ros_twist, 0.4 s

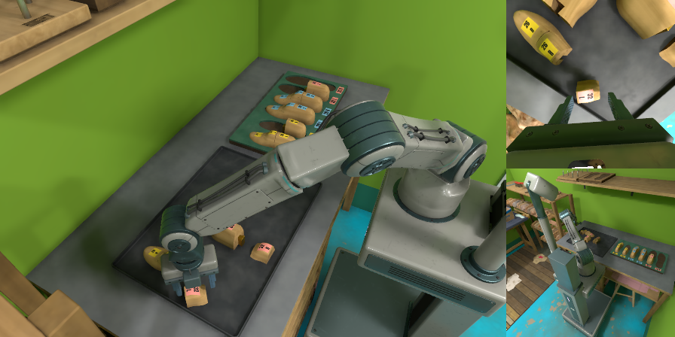R 486 453 54, 0 0 -100, -76 -65 0, 65. Base. Camera 202 727 802, 31 -63 -71, -90 -44 0

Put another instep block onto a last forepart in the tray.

twist: {linear: {x: 0.006, y: 0.005, z: -0.053}, angular: {x: 0.02, y: 0.01, z: -0.02}}
gripper: {position: 0.059}
cmd_vel: {linear: {x: 0.000, y: 0.000}, angular: {z: 0.000}}
